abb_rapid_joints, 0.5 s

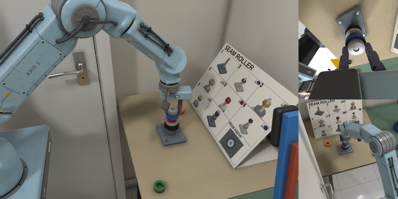R joints -6 44 11 91 -25 54 -72, 611 127 131, 0 0 -100, 98 -20 0, 36. Torso joints 541. Base. Camera 384 -504 668, 20 78 -60, 97 -24 0
MoveAbsJ [-6.1,43.8,10.7,90.8,-24.6,54.1,-71.6], vmax, fine, tool0;
g_MoveTo 36.4;
Set_torso [541.0];
Set_base [0.0,0.0,0.0];

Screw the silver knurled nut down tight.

MoveAbsJ [-7.0,43.6,9.7,91.0,-23.5,53.8,-67.7], vmax, fine, tool0;
g_MoveTo 0.3;
